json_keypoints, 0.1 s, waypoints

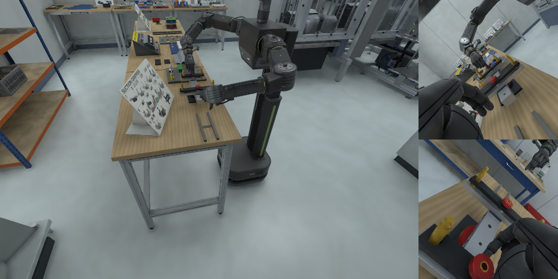R 445 -151 1013, -2 2 -100, 0 100 2, 15, tips 10 20 105, 15 58 106, 5 38 58, -9 35 52, -18 34 48. L 445 355 1070, -1 -34 -94, -1 94 -34, 52, tips 13 -7 105, 20 -71 106, 6 -72 105, -9 -34 55, -18 -33 50. Base. Camera 655 1177 1595, -19 -71 -67, -97 24 2
{"right": {"points": [447.1, -153.3, 1132.8, 444.8, -168.6, 1012.5, 444.8, -133.2, 1013.2], "thumb": [9.6, 19.8, 104.9], "index": [14.8, 58.0, 105.5], "middle": [5.3, 37.6, 58.1], "ring": [-8.5, 35.2, 52.0], "little": [-18.4, 33.7, 47.7]}, "left": {"points": [446.0, 395.9, 1182.8, 445.2, 388.8, 1057.8, 445.6, 321.1, 1082.3], "thumb": [12.6, -7.0, 104.7], "index": [19.7, -71.4, 105.6], "middle": [5.8, -71.7, 105.4], "ring": [-8.8, -34.2, 55.5], "little": [-17.6, -33.0, 49.8]}, "base": [0.0, 0.0, 0.000]}

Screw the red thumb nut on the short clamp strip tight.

{"right": {"points": [446.2, -152.2, 1132.9, 444.6, -160.8, 1012.8, 444.6, -140.8, 1013.0], "thumb": [15.3, 31.0, 102.2], "index": [14.8, 47.3, 102.7], "middle": [5.3, 37.7, 57.3], "ring": [-8.5, 35.2, 51.5], "little": [-18.1, 33.7, 47.4]}, "left": {"points": [445.3, 395.8, 1183.1, 444.5, 388.8, 1058.0, 444.9, 321.0, 1082.5], "thumb": [12.7, -6.6, 104.7], "index": [19.7, -71.6, 105.6], "middle": [5.8, -71.8, 105.4], "little": [-17.4, -33.0, 49.8]}, "base": [0.0, -0.1, -0.001]}
